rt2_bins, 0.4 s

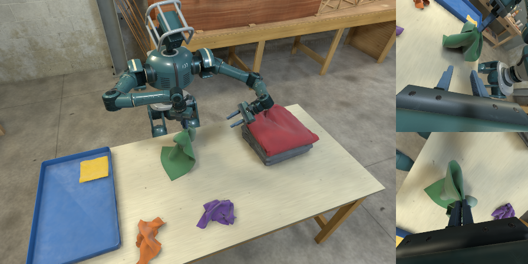R 418 -38 1069, 3 16 -99, 63 76 15, 4. L 482 198 1084, -22 -78 -59, -93 -2 37, 40. Base. Camera 1317 -288 1938, -67 24 -70, 34 94 0

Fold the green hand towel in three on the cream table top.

0 131 157 97 121 129 128 255 113 152 133 165 141 154 161 128 128 128
